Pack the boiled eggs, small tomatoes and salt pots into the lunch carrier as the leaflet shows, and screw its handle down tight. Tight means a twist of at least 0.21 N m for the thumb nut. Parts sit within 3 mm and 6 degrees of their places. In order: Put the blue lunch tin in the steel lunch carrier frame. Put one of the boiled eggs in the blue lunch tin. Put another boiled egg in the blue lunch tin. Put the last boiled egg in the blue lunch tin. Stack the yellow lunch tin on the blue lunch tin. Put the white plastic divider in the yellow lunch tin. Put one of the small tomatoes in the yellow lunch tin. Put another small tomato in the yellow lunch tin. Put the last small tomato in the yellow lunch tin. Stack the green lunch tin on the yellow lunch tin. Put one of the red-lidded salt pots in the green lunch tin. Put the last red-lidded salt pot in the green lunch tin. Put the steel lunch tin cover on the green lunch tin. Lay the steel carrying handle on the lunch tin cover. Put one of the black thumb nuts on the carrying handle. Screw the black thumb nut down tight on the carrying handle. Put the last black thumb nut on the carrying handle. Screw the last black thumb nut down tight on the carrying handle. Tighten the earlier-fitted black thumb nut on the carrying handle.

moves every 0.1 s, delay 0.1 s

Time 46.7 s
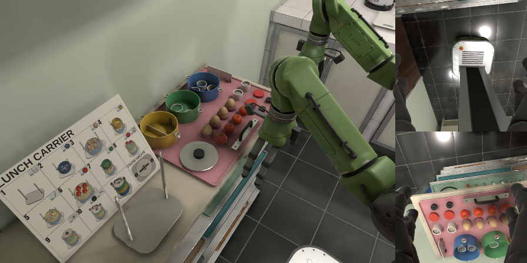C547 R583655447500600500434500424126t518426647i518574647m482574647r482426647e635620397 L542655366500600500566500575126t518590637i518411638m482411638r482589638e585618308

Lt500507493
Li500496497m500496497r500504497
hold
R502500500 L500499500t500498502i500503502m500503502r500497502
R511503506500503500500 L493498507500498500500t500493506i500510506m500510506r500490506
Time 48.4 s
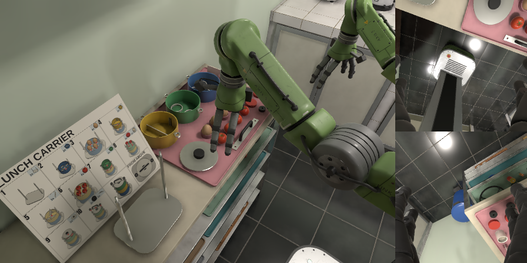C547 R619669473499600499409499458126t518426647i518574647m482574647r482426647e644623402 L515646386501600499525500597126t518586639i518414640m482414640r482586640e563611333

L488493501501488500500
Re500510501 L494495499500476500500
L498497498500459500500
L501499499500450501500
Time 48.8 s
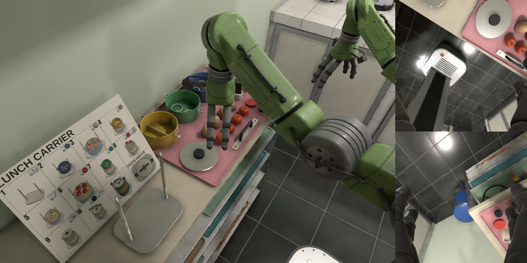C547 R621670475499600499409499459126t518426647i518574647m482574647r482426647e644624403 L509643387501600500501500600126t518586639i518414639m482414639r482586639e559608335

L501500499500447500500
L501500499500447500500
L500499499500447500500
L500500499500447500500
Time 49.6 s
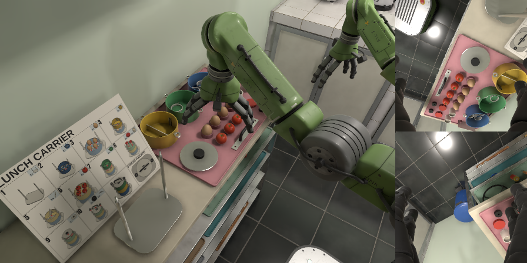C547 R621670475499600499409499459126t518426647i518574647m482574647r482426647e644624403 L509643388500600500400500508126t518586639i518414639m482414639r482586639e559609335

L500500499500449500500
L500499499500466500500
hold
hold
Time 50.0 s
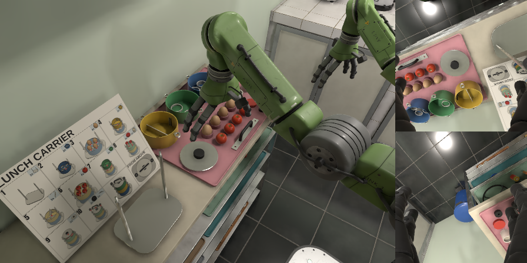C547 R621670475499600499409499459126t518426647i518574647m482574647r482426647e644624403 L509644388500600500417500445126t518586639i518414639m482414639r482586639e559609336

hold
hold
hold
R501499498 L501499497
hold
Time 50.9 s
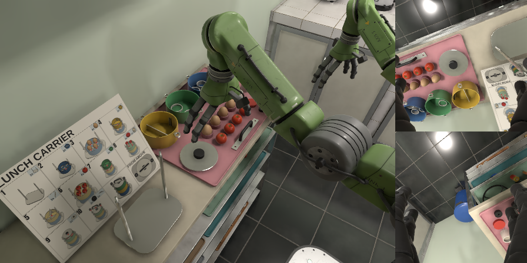C547 R621670474499600499409499459126t518426647i518574647m482574647r482426647e644624403 L509643387500600500419500442126t518586639i518414639m482414639r482586639e559609335

L501499499501447500500
L501499498501447500500
L500500498500447500500
L500500499500448500500
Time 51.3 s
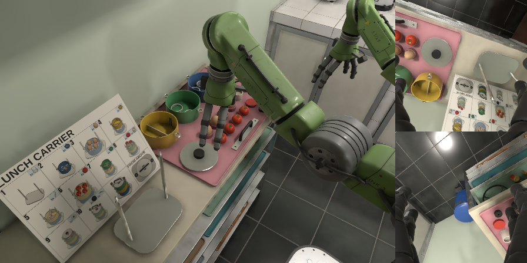C547 R621670474499600499409499459126t518426647i518574647m482574647r482426647e644624403 L509643387499600501480500402126t518586639i518414639m482414639r482586639e559609335

L500500499500447500500
L500499499501451500500
L501499499501469500500
L501499499500488500500
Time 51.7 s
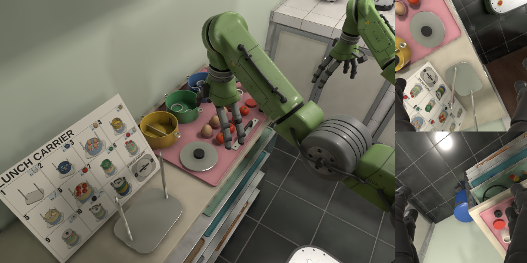C547 R621670474499600499409499459126t518426647i518574647m482574647r482426647e644624403 L509643388499600500549501413126t518586639i518414639m482414639r482586639e559609335

hold
hold
hold
B505497495
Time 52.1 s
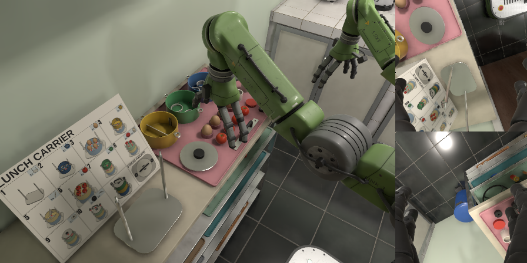C547 R621670474499600499409499459126t518426647i518574647m482574647r482426647e644624403 L509643388499600500553500415126t518586639i518414639m482414639r482586639e559609335

B513493485
B523488474
B531483464
B540477455
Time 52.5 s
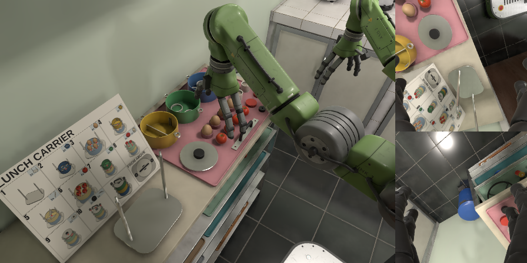C547 R626669480499600500407499464126t518426647i518574647m482574647r482426647e645624407 L510643399499600501548501412126t518586639i518414639m482414639r482586639e557609343

B546473447
B550471442
R502500500500500500500 B552470439
R502499498 B553469438
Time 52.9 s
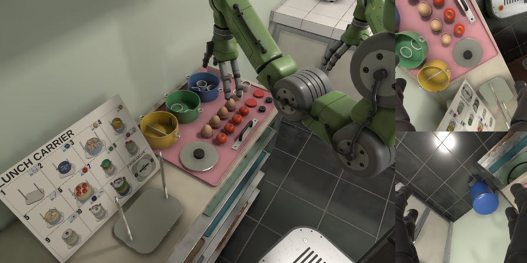C547 R642670502499600499402499479126t518426647i518574647m482574647r482426647e649624425 L514644440500600500534500406126t518586639i518414639m482414639r482586639e553609374

B552469439
B549471442
B544474448
B539477455
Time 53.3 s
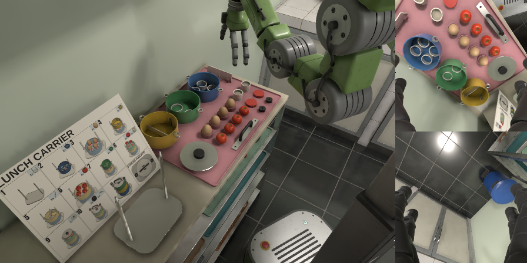C547 R664670522499600500400499496126t518426647i518574647m482574647r482426647e658624444 L528643482499600500517500401126t518586639i518414639m482414639r482586639e555609411

B532482464
B524487473
B513493484
hold
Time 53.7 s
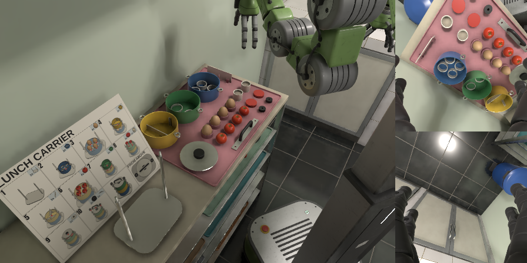C547 R678670531499600500400499506126t518426647i518574647m482574647r482426647e665624455 L539643506499600500508500400126t518586639i518414639m482414639r482586639e559609434

hold
hold
hold
hold
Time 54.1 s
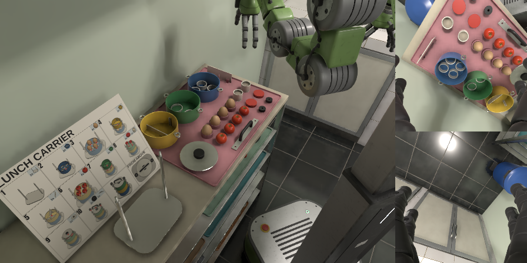C547 R678669530499600500400499506126t518426647i518574647m482574647r482426647e666624456 L539643504499600501507501400126t518586639i518414639m482414639r482586639e560609435

hold
hold
hold
hold
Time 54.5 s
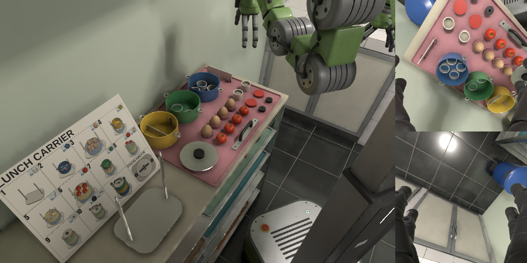C547 R679670531499600500400499506126t518426647i518574647m482574647r482426647e666625457 L539643506499600500507500400126t518586639i518414639m482414639r482586639e560609436

hold
L491510499500499500500
L482523502500498500500e493512503
L473535504500498500500e490512501
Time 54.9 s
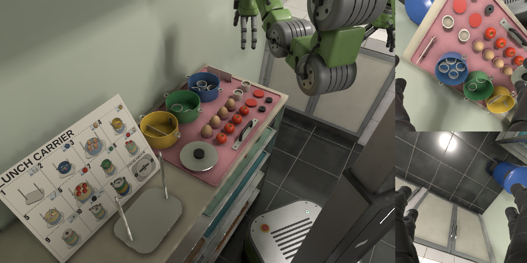C547 R679670530499600500400499506126t518426647i518574647m482574647r482426647e666624456 L537646505499600500508500400126t518586639i518414639m482414639r482586639e559610436

Re500499501 L469540504501497500500e489515502
L467542503501496500500
L467541503501496500500
L467540503501497500500
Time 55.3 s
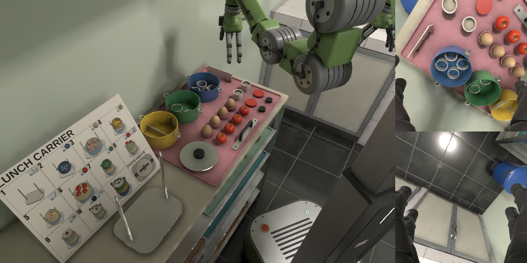C547 R679670531499600500400499506126t518426647i518574647m482574647r482426647e666624456 L525662508500600499512499401126t518586639i518414639m482414639r482586639e555616438

L468541503501497501500
L468541504501497501500
L468540505501497501500
L471536505501497501500
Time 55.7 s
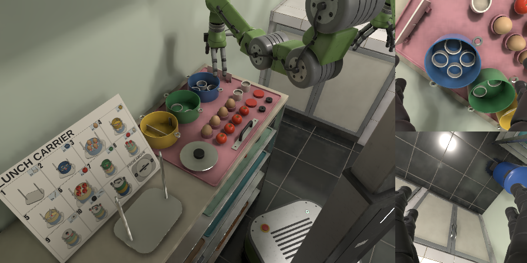C547 R679670531499600500400499506126t518426647i518574647m482574647r482426647e666624456 L511680509500600499517499401126t518586639i518414639m482414639r482586639e548622441

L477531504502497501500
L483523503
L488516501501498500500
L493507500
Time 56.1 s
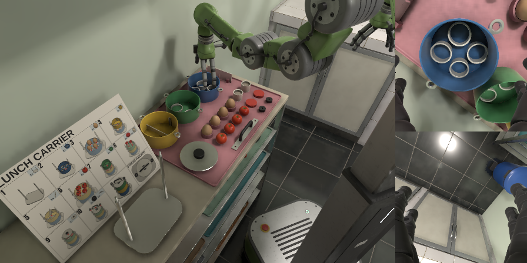C547 R678670531499600500400499506126t518426647i518574647m482574647r482426647e666624456 L502692511500600500520500402126t518586639i518414639m482414639r482586639e543624445

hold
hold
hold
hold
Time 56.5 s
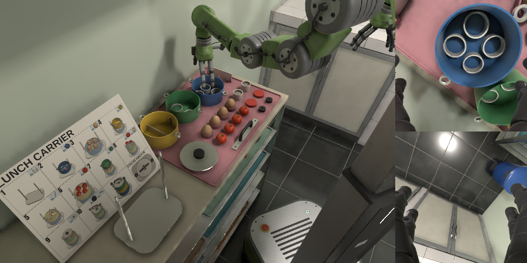C547 R678670531499600500400499506126t518426647i518574647m482574647r482426647e666624456 L501693512500600500521500402126t518586639i518414639m482414639r482586639e542624446

hold
L506500492
L512499485500499501500
L513499483
L510499487
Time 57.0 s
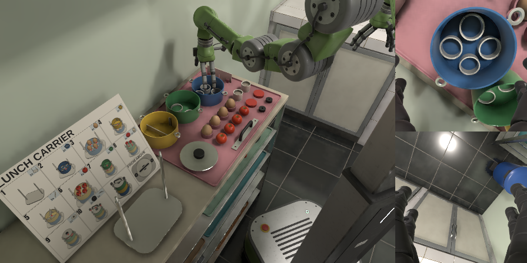C547 R678670531499600500400499506126t518426647i518574647m482574647r482426647e666624456 L503693509500600500521500402126t518586639i518414639m482414639r482586639e544627442

L506500492
hold
hold
hold
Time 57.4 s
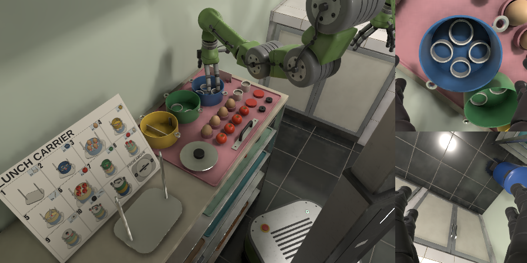C547 R679670530499600500400499506126t518426647i518574647m482574647r482426647e666624456 L506693505499600500522500402126t518586639i518414639m482414639r482586639e546629439

hold
hold
L501509498
L500518499
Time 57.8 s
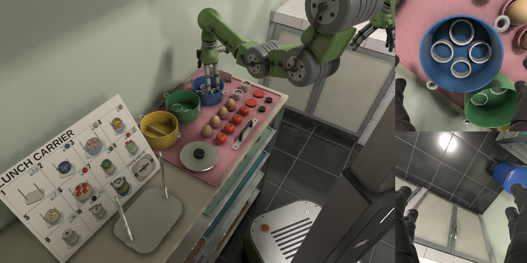C547 R678670531499600500400499506126t518426647i518574647m482574647r482426647e666624456 L506693506499600500522500402126t518586639i518414639m482414639r482586639e546629439

L500524499
L500522500501499500500
L500518499
L500512499
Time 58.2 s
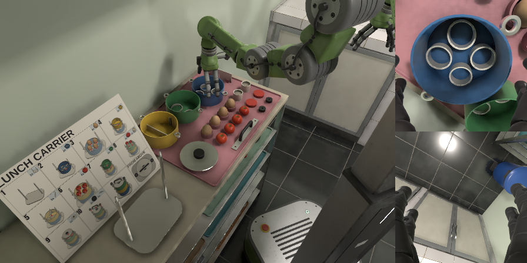C547 R678670531499600500400499506126t518426647i518574647m482574647r482426647e666624456 L506702506500600500522500402126t518586639i518414639m482414639r482586639e546631440

L500506499
hold
hold
Lt500497502i500503502m500503502r500497502
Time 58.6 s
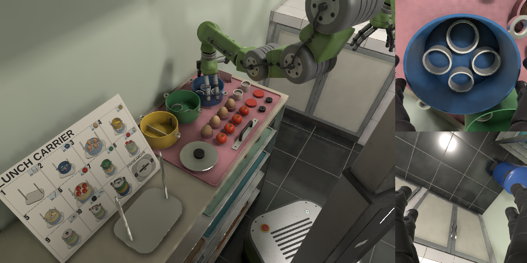C547 R678670531499600500400499506126t518426647i518574647m482574647r482426647e666624456 L506705506500600500523500403126t518586639i518414639m482414639r482586639e546631440

Lt500494504i500505504m500505504r500495504
hold
Lt500496503i500506504m500506504r500494504
Lt500497502i500508504m500508504r500492504
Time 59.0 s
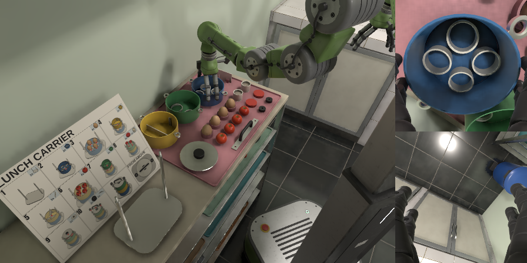C547 R678670531499600500400499506126t518426647i518574647m482574647r482426647e666624456 L506705506499600500523501403126t518581642i518417642m482417642r482583642e546631440

Lt500497502i500508504m500508504r500492504
Lt500497502i500507503m500507503r500498501
Lt500497501i500501500m500501500
Li500508503m500508503r500490504
Lt500487504i500522507m500522507r500474508
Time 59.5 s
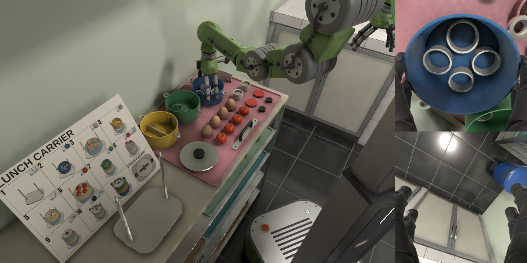C547 R678670531499600500400499506126t518426647i518574647m482574647r482426647e666624456 L506705506499600500523501403126t518578644i518423645m482423645r482579644e546631440

Lt500478506i500538508m500538508r500460509
Lt500476506i500541507m500541507r500457508
hold
hold
hold
L501500499500500499500t500477506
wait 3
